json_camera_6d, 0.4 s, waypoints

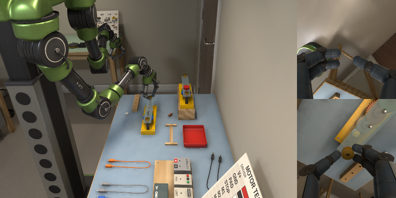R 11 -20 1500, 6 86 51, -76 37 -53, 22, tips 0 -20 145, 12 19 147, -12 19 147. L -229 -297 1906, 5 86 51, 88 -28 38, 22, tips 0 20 130, 12 -19 130, -12 -19 131. Base. Camera 851, -5 -86 -51
{"right": {"position": [0.011, -0.020, 1.500], "rotation": [0.646, 0.360, -0.673, -0.761, 0.369, -0.533], "gripper": 0.022, "thumb": [0.000, -0.020, 0.145], "index": [0.012, 0.019, 0.147], "middle": [-0.012, 0.019, 0.147]}, "left": {"position": [-0.229, -0.297, 1.906], "rotation": [-0.463, -0.431, 0.774, 0.885, -0.277, 0.375], "gripper": 0.022, "thumb": [0.000, 0.020, 0.130], "index": [0.012, -0.019, 0.130], "middle": [-0.012, -0.019, 0.131]}, "base": [0.000, 0.000, 0.000]}

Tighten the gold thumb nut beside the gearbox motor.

{"right": {"position": [0.011, -0.019, 1.499], "rotation": [0.644, 0.361, -0.675, -0.763, 0.368, -0.531], "gripper": 0.002, "thumb": [0.000, -0.010, 0.142], "index": [0.012, 0.011, 0.144], "middle": [-0.012, 0.010, 0.144]}, "left": {"position": [-0.230, -0.297, 1.906], "rotation": [-0.463, -0.431, 0.774, 0.885, -0.277, 0.375], "gripper": 0.022, "thumb": [0.000, 0.020, 0.130], "index": [0.012, -0.019, 0.130], "middle": [-0.012, -0.019, 0.131]}, "base": [0.000, 0.000, 0.000]}
